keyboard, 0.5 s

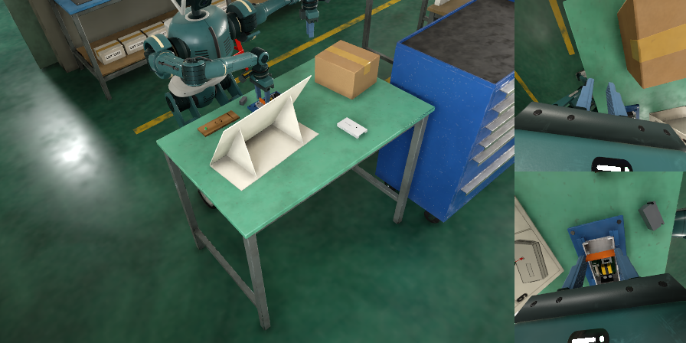R -74 1089 1492, 0 100 0, -61 0 79, 51. L 154 949 1772, 0 100 0, 20 0 -98, 24. Base. Camera 1943, -7 72 69, 100 9 0

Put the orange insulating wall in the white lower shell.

R> f3 x6
